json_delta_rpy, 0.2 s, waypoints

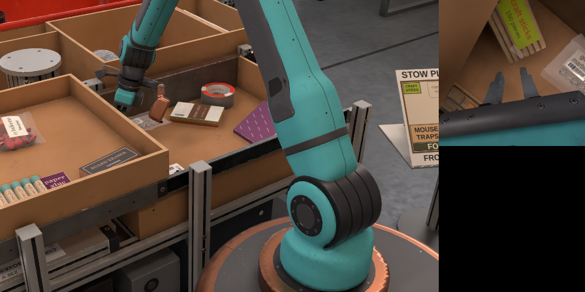R 792 58 72, 7 27 -96, 77 -63 -12, 30. Base. Camera -516 733 891, 67 -53 -52, -61 -80 3

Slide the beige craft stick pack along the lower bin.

{"arm": {"position": {"x": 8.5, "y": -1.2, "z": -24.9}, "rotation": {"roll": 0.0, "pitch": -0.4, "yaw": 0.1}}, "base": {"forward": -0.6, "left": 0.0, "turn_left": 0.0}}
